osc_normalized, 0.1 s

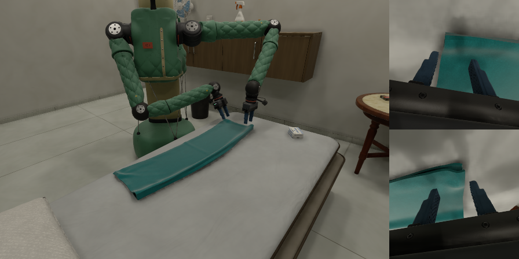R 288 460 46, 29 37 -88, -79 61 -1, 51. L 408 582 59, 5 -5 -100, 71 -70 8, 51. Camera 1639 199 614, -90 3 -44, 4 100 -2

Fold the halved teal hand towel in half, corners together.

[0.005, 0.003, -0.019, 0.000, 0.000, 0.000, 0.07, 0.006, 0.000, -0.026, 0.000, 0.000, 0.000, 0.07]
